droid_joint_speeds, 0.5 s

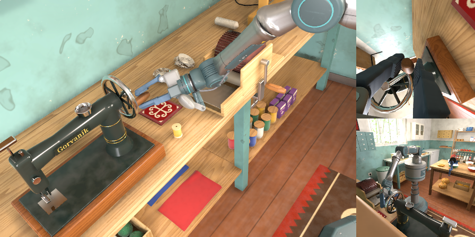R joints 79 76 62 122 47 156, 344 -825 133, 75 -61 -25, 16 54 -83, 28. Torso joints 267. Camera 803 -161 772, -50 -55 -67, -65 75 -13

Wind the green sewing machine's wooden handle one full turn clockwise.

[-0.02, -0.08, 0.17, 0.08, -0.03, 0.12, 0.76, 0.000]
